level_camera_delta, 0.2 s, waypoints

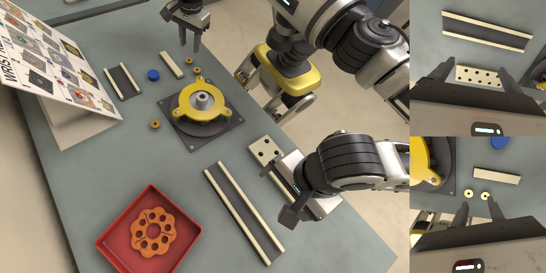R -12 456 573, 0 100 0, -83 0 56, 43. L 206 434 87, 0 100 0, -55 0 83, 99. Base. Camera 566, 7 89 45, 100 -8 0

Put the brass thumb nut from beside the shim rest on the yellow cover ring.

R497527529501486500500 L500500500500500500500 B500500500
